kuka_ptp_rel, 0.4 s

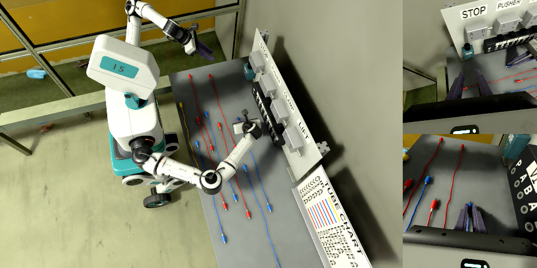R joints 95 40 -97 80 -51 62 -60, 545 -76 867, 1 67 -75, 100 -1 0, 14. L joints 152 53 -110 120 -80 77 59, 462 198 1102, 67 -8 -74, -11 -99 0, 34. Torso joints 230. Base. Camera 226 -708 2109, 8 44 -90, 97 -24 -3

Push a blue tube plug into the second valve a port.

R: PTP_REL {A1 7.02, A2 3.87, A3 -4.46, A4 9.80, A5 -4.86, A6 -8.90, A7 18.43}
R: GRIP(0.1)
L: PTP_REL {A1 0.01, A2 0.03, A3 -0.01, A4 0.12, A5 -0.04, A6 -0.02, A7 0.08}
